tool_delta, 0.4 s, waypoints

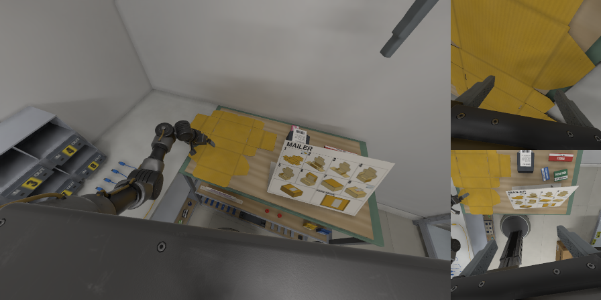R 340 114 279, 0 100 0, 99 0 -12, 110. L -124 709 513, 32 91 27, -94 27 21, 110. Base. Head 7 56. Camera 790, 0 83 56, 100 0 0

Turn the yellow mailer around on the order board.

R500500500 L493396496475537516500 B500500500 E500499
